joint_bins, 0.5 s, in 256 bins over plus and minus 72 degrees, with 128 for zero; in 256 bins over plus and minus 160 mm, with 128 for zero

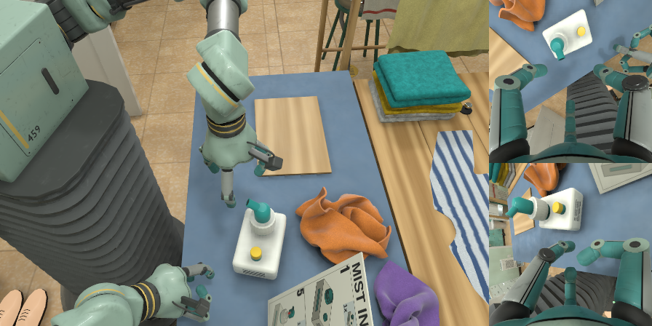R joints 92 58 -123 121 -130 19 18, 473 -147 910, 37 64 -67, -34 -58 -74, 9, tips 0 0 147, 16 9 108, -16 9 108. L joints 111 10 -105 88 -98 96 -36, 495 -6 1059, 0 0 -100, 18 -98 0, 80, tips 0 48 147, 42 -24 146, -42 -24 146. Torso joints 385. Base. Camera 663 -376 1636, -22 57 -79, 95 29 -6

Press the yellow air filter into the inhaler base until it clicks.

128 128 128 128 128 128 128 17 128 128 128 128 128 128 128 128 128 131 135 129 140 128 128 133 145 128 128 128 128 128 128 128 128 128 128 128 128 128
